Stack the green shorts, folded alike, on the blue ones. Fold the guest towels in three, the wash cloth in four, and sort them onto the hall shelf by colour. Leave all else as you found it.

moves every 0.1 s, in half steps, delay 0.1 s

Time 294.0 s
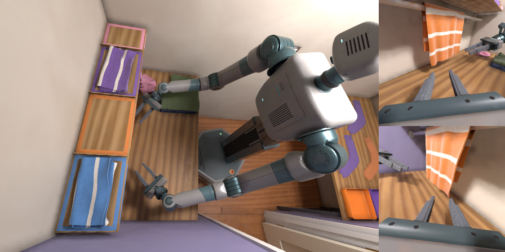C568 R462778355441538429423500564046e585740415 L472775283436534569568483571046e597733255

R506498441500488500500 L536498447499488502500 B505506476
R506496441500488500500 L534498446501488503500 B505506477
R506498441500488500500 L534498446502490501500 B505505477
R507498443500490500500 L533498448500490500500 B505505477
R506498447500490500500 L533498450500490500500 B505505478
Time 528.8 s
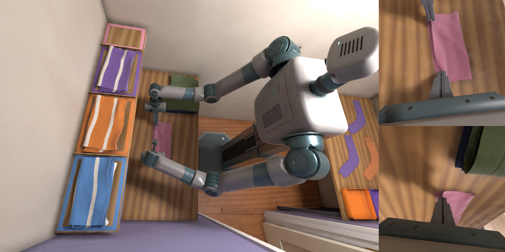C568 R492799357505587451600493498002e574734389 L494800308507595530600494498002e569731257

R498498499 L496500492
R495498496502500501514 L495498490498500499514
R491496497502500501513 L491496490498500499513
R488494498500500500509 L489494496500500500510
R488494498 L489494500
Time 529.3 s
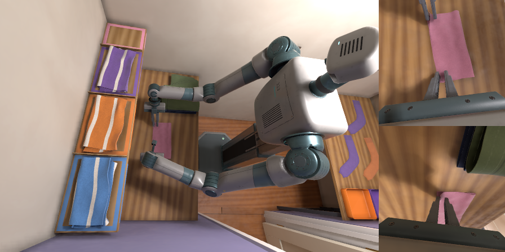C568 R491800357505588452600493498015e573733389 L493800307507595529600493498016e568730257

R489494500500500500510 L491494501500500500504
R491494501 L491492501
R491492501 L491492501
R494490500 L491490501
R494486500499500502503 L491488501499500502504
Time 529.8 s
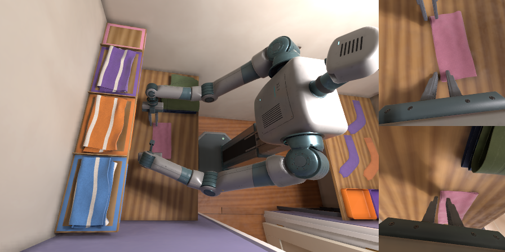C568 R489799357506588452600493498027e570731389 L490799307507595529600493498026e566729258

R494486500 L493486502
R494486500 L493486502
R496490501
L499494502
hold
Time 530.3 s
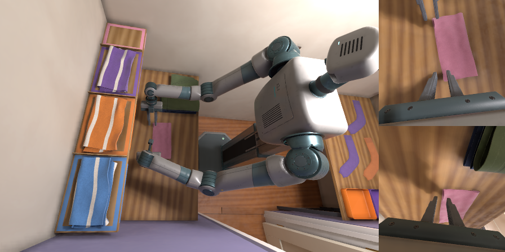C568 R487796357505587452600493498030e569730389 L488797307507595529600494498030e564728258

hold
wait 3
R506490502500500500505 L503492499500494500500
R509482503499502502504 L503484497497486501505
R517472506496502505500 L506474496497476503500
R523466508495500507500 L510468495494468506500
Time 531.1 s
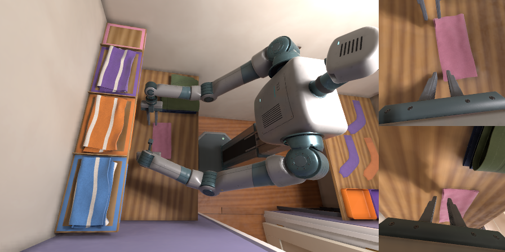C568 R487795357505587452600494498034e569731389 L488795307506596529600494502035e565728258

R526464509495500509500 L511470493494464506500
R530468511495500507503 L511474493494462506500
R533476509495500507500 L508484494495462502500
R533480509497500508500 L511492498496462501500
R535484510497500508500 L511496498497462497500
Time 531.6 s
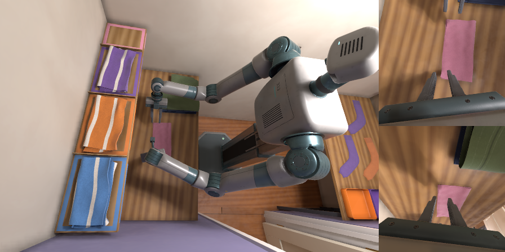C568 R493788359499586449600499498037e578736390 L490790306494597524596499529035e573733257

R536484511497500508500 L516498497499462496500
R538486511497498508500 L516496497499462496500
R540486512499498508505e544516513 L518500498499462496500
R541486510499500508500 L515500499498460495500
R543488511499500508503 L516500497498462495505e518512532
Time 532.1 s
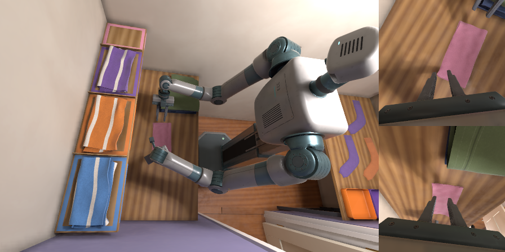C568 R500785361494585448600506498037e589741391 L493789305490597521583496556035e578736261

R543490511497500508500 L518500498498462495500
R543490511497500509500 L517502495499462496497
R545488512497500509500 L518502498499462496500
R547490512499498508500 L518502498498462493500
R551490512499498508500 L518502498498462493500
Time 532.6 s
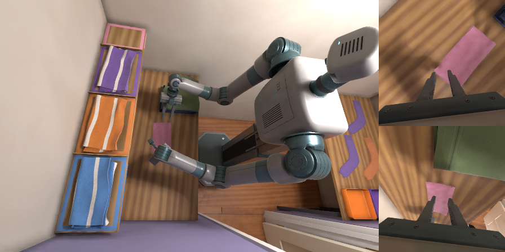C568 R509783364488584447599512497040e601745392 L496790305488598517564494577037e584739267

R554492510499500508505 L517504500498462495500
R554492510497500508500 L520506498498460495500
R554490509497500508500 L519504500499462496505
R555492511499500508500 L518506496499462496500
R559494512499500508500 L520508497499462496500
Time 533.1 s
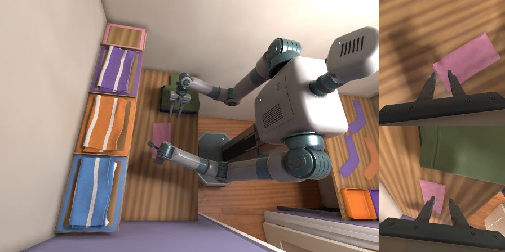C568 R521781367482582446598520498045e615747394 L500791304488599512534492594042e588741273

R562494516499498508500 L520508497498462495497
R562496516497498508500 L520508497498462495500
R553498512497500508500 L517508500499468496500
R540498508498500506500 L513508498499476497500
R524498504 L507504498499486497500
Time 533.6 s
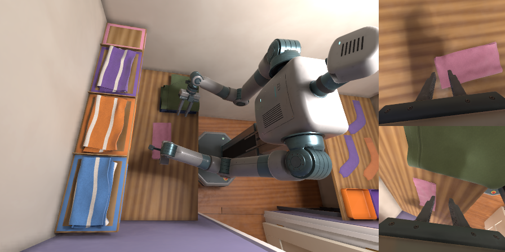C568 R534780370477580445597526498045e631748395 L504793304489599508505492600039e593742280

hold
hold
hold
hold
hold
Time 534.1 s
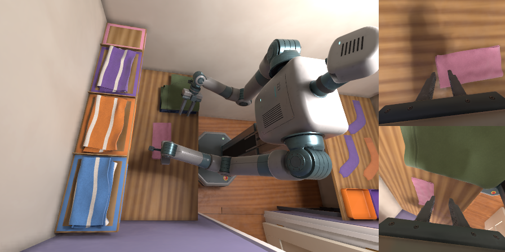C568 R537780371476580445596527498045e635748395 L505794304490599507499493600039e593742281

hold
R503498497 L503498497
hold
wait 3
Le492498469
Le483498441
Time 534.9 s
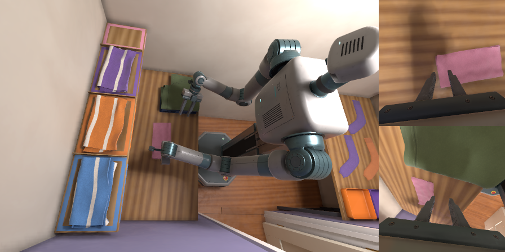C568 R537780370476580445596527498045e635748395 L505794303490599507499493600039e593743281

L501498498e475494419
L501498498502500501500e472490416
Le470486417
Le465480420
Le462476421
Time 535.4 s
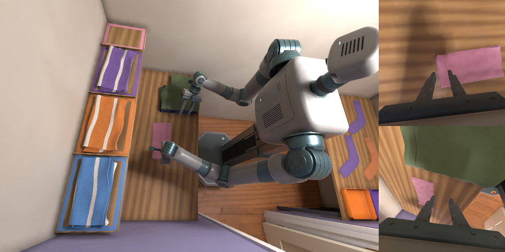C568 R537780370476580445596527498045e635748395 L505794303489599507499493600039e588741265

Le459472424
Le467476444
L503498499
hold
hold
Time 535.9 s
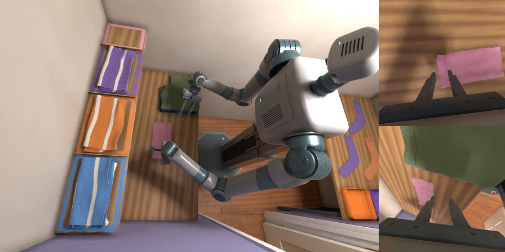C568 R537780370476580445596527498045e635748395 L505794303490599507499493600039e582736251

hold
L500504500
L500510500
L497518501500502500500
L497522501500504500500
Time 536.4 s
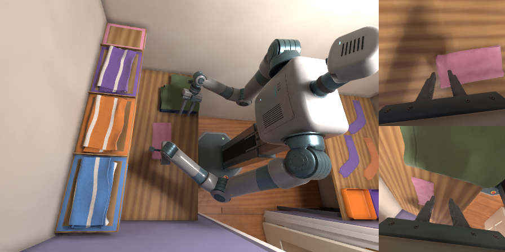C568 R537780370476580445596527498045e635748395 L505795303490599507499493600039e582736251

L496526501
L496526501499504502500
L497522501
L499516502
L500508500
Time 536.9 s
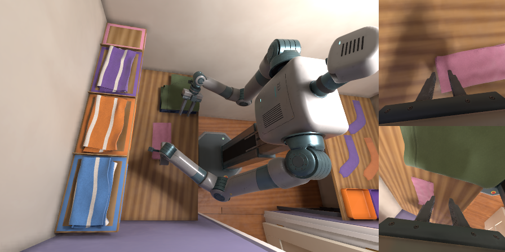C568 R537780370476580445596527498045e635748395 L503801303490599507502493600039e581736252

hold
hold
hold
L502500501
L502504501
L502506501
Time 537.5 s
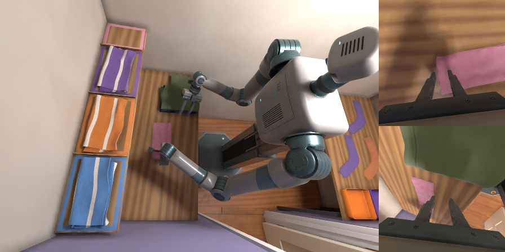C568 R537780370476580445596527498045e635748395 L503802303489599507502493600039e582737252

L503506499
L503506499
L502506501
L502506501
L502506501500500500496
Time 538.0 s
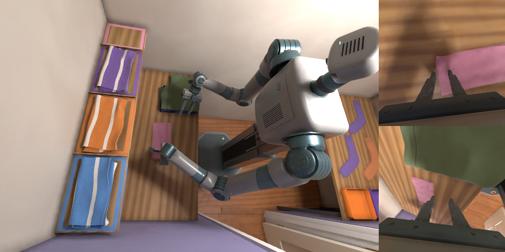C568 R538780370476580445596527498045e635748395 L503803303489599507502493600039e582737252

L501506503
L502504507502500501494
L502504511
L503502516504502499490
L503502516504502499490
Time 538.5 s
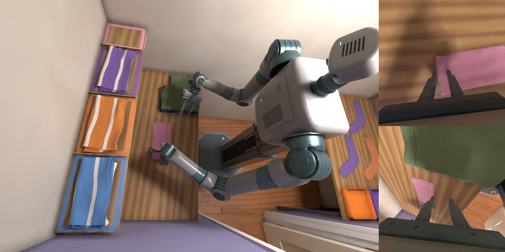C568 R537780370476580445596527498045e635748395 L503804303489599506502494600024e581737253

L502502511502500501497
hold
L503502510502500501494
L502504507
L502504507500500500496
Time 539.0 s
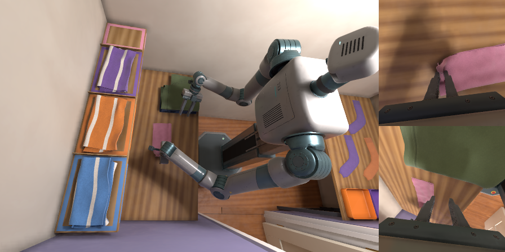C568 R537780371476580445596527498045e635748395 L503804306490599507502493600015e581737254

hold
L502504505500500500497
L502504505
L502504505500500500497
L502504505
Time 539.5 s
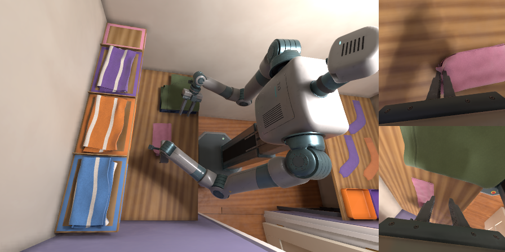C568 R537780370476580445596527498045e635748395 L503804307490599507503493600008e581737255

L502504505
L502504505
hold
hold
hold
L504504501
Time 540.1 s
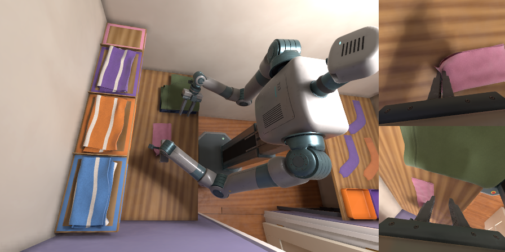C568 R537780370476580445596527498045e635748395 L503803308490599507503493600004e581737256

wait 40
L504506501
hold
L504504501
hold
hold
hold
hold
hold
hold
hold
hold
hold
hold
hold
hold
hold
L504502501
L504498501
L504496501
L502492501
L503490499
L503488499
L502486501
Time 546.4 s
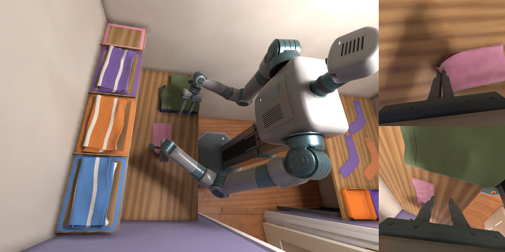C568 R537780370476580445596527498045e635748395 L503803308490599507503493600004e581737256

L503484503
L502482505
L502482507501500503500
L502482507
L502484505
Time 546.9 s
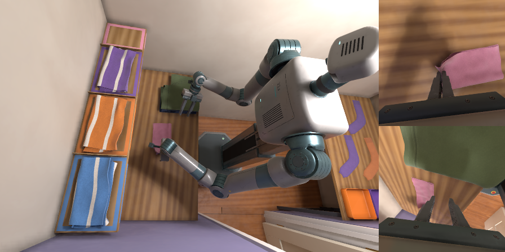C568 R537780370476580445596527498045e635748395 L504800309490599507503493600004e581737256

L502482505
L500482506
L500482506499500502500
L502484507
L502488505
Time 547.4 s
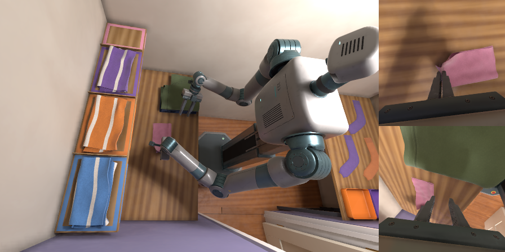C568 R537780370476580445596527498045e635748395 L503796310488599508503493600004e580737256

hold
hold
hold
L503492503
L504484506501498503500
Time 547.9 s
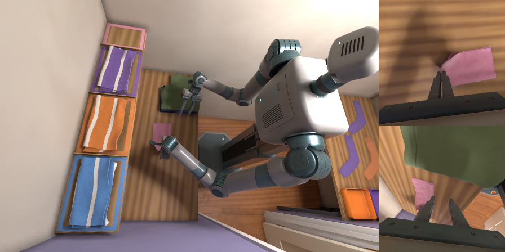C568 R537780370476580445596527498045e635748395 L504794311488599507503493600004e580736256

L504476512502498505500
L503472516
L503470520501500504500
L502472524501500504500
L501474526502500505500
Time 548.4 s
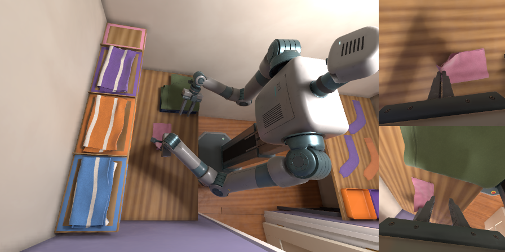C568 R537780370476580445596527498045e635748395 L504789314485599508502492600004e580737257

L500476525502500505500
L500476523501500504500
L500478523501500504500
L501482526501500504500
L503484529
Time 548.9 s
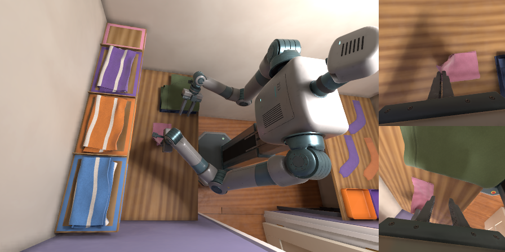C568 R537780370476580445596527498045e635748395 L504784319482598509502491600004e580737260

L502484530
L502484530499500502500
L501486532
L501488532501500503500
L501490532
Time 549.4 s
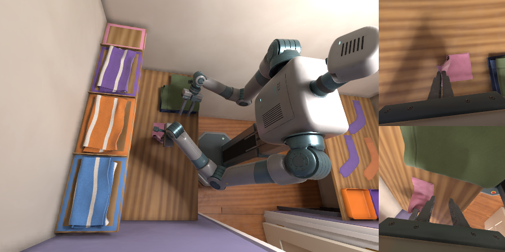C568 R537780370476580445596527498045e635748395 L504781327480598509502491600004e578737265

L503494535
L504496536
L503500533498500499500
L503502533496500499500
L501504532
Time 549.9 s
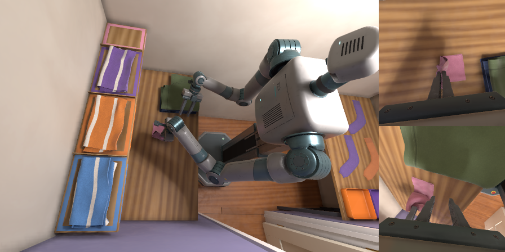C568 R537780371476580445596527498045e635748395 L504780335480597509502491600004e577736271

L501504534
L499506532498500499500
L500508530496500499500
L500510530
L501514528496500499500
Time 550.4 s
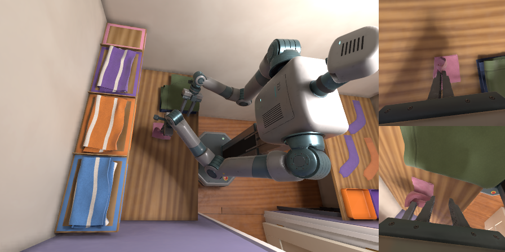C568 R537780371476580445596527498045e635748395 L503782342481598507502494600004e575735279

L501516526497500497500
L501518526497500497500
L500520523497500497500
L500522523497500497500
L499522521495500496500
